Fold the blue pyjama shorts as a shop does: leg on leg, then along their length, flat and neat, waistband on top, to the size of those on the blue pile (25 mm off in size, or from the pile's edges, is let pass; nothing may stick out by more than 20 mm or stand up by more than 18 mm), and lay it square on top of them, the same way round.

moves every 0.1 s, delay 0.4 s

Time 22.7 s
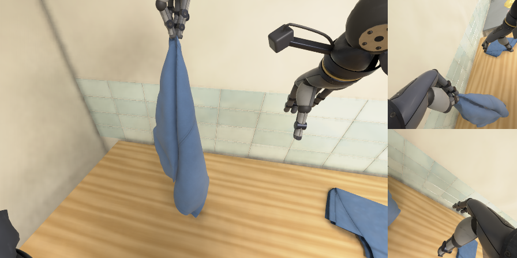C536 R556547322500600500533500594096t515488623i521606624m504606625r487607622l472604602e609540267 L488506351500600500418500443000t517464623i522450625m505454625r488453622l472451609e414496295 E519536

R500494500 L500493500e498492500
hold
hold
hold
R500499499
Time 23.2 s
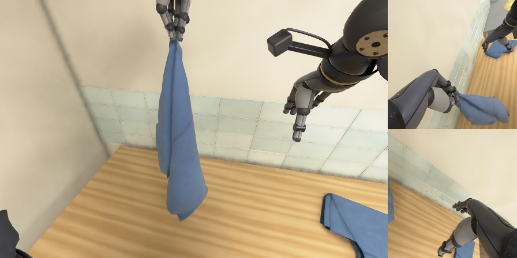C536 R556548322500600500533500594096t515488623i521606624m504606625r487607622l472604602e610540267 L488507351500600500418500443000t517464623i522450625m505454625r488453622l472451609e413496295 E519536

hold
hold
L500499498500502500500
L500499498500505500500
L499499497500508500500
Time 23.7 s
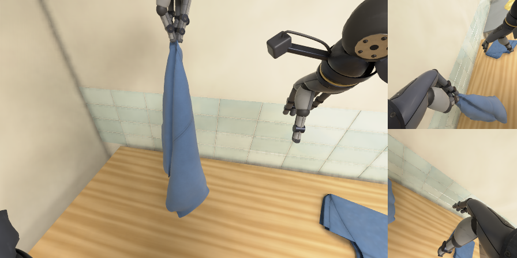C536 R556549322500600500533500594096t515488623i521606624m504606625r487607622l472604602e610541267 L488508351500600500418500443000t517464623i522450625m505454625r488453622l472451609e413497295 E519536

L499499496500511500500
L499499496500513500500
L498500496500514500500
L499500495500514500500
L499500496499514500500
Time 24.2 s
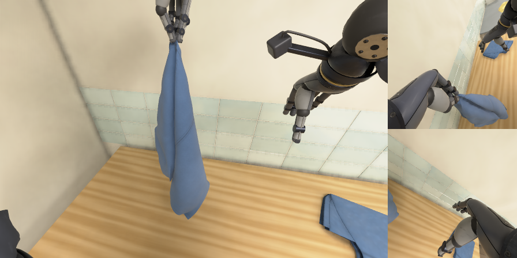C536 R556549322500600500533500594096t515488623i521606624m504606625r487607622l472604602e610541267 L488508350500600500414500449000t517464623i522450625m505454625r488453622l472451609e413498296 E519536

L499499496499514500500
L499499495500514500500
L499499495500514500500
L499500495500514500500
L499500495500514500500
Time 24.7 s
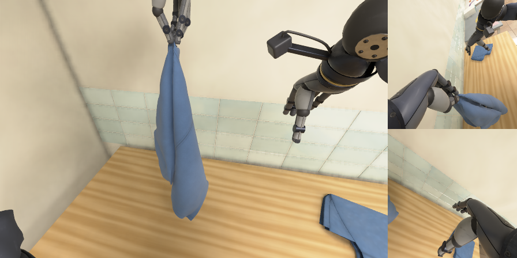C536 R556549322500600500533500594096t515488623i521606624m504606625r487607622l472604602e610541267 L487508348500600500404500473000t517464623i522450626m505454625r488453622l472451609e413501299 E519536

L499500496500513501500
L499499496500513500500
L499500496500514500500
L499500495499514500500
L499499495499514501500
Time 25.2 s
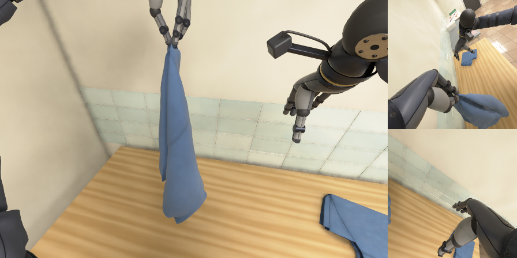C536 R556549322500600500533500594096t515488623i521606624m504606625r487607622l472604602e610541267 L487508346501600500400501498000t517464623i522450626m505454625r488453622l472451609e416503303 E519536

L499500496500514501500
L499500496500513500500
L499500496500512500500
L499499495500512500500e509506508
L498499496500510500500e509517516
